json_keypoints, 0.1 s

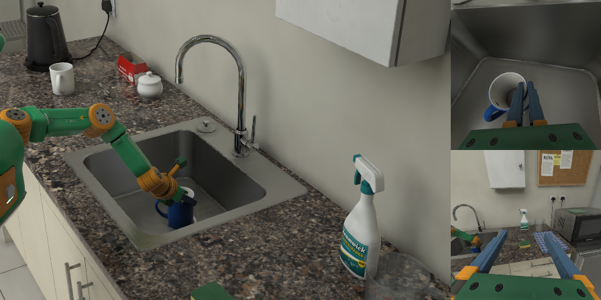R 246 -252 1245, 81 58 -7, 57 -81 -13, 80. L 389 511 818, 27 67 -69, 90 -43 -7, 8. Camera 811 -968 1859, -18 85 -49, 98 22 1
{"right": {"points": [149.3, -322.3, 1253.8, 217.7, -211.8, 1251.6, 275.0, -292.8, 1238.8]}, "left": {"points": [355.9, 430.5, 900.1, 401.3, 505.2, 816.7, 376.1, 517.4, 818.7]}}

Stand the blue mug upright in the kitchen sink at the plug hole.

{"right": {"points": [148.6, -323.8, 1253.5, 217.0, -213.3, 1251.5, 274.3, -294.2, 1238.6]}, "left": {"points": [359.3, 427.4, 898.4, 400.8, 504.0, 815.2, 382.9, 512.7, 816.7]}}
